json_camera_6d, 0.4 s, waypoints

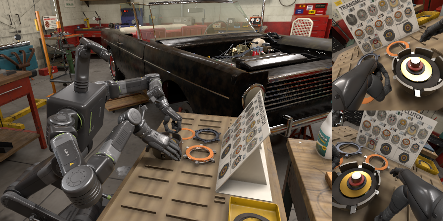R -11 180 1028, 12 76 64, 96 8 -27, 96, tips 15 -25 116, 22 118 116, 4 119 118, -13 119 114, -28 114 95. L 32 118 1200, -6 99 11, -96 -9 27, 0, tips 17 -40 106, 19 -50 107, 7 -44 68, -10 -41 60, -21 -41 55. Base. Camera 642, -3 -92 -40
{"right": {"position": [-0.011, 0.180, 1.028], "rotation": [0.258, -0.644, 0.720, 0.959, 0.079, -0.274], "gripper": 0.096, "thumb": [0.015, -0.025, 0.116], "index": [0.022, 0.118, 0.116], "middle": [0.004, 0.119, 0.118], "ring": [-0.013, 0.119, 0.114], "little": [-0.028, 0.114, 0.095]}, "left": {"position": [0.032, 0.118, 1.200], "rotation": [-0.280, 0.091, -0.956, -0.958, -0.087, 0.273], "gripper": 0.000, "thumb": [0.017, -0.040, 0.106], "index": [0.019, -0.050, 0.107], "middle": [0.007, -0.044, 0.068], "ring": [-0.010, -0.041, 0.060], "little": [-0.021, -0.041, 0.055]}, "base": [0.000, 0.000, 0.000]}

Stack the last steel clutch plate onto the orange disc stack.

{"right": {"position": [-0.021, 0.180, 1.031], "rotation": [0.258, -0.651, 0.714, 0.960, 0.088, -0.267], "gripper": 0.096, "thumb": [0.015, -0.024, 0.116], "index": [0.022, 0.118, 0.116], "middle": [0.004, 0.119, 0.118], "ring": [-0.013, 0.119, 0.114], "little": [-0.028, 0.115, 0.094]}, "left": {"position": [0.032, 0.118, 1.200], "rotation": [-0.280, 0.091, -0.956, -0.958, -0.086, 0.273], "gripper": 0.000, "thumb": [0.018, -0.042, 0.105], "index": [0.020, -0.048, 0.106], "middle": [0.007, -0.044, 0.069], "ring": [-0.010, -0.041, 0.061], "little": [-0.021, -0.040, 0.055]}, "base": [0.000, 0.000, 0.000]}
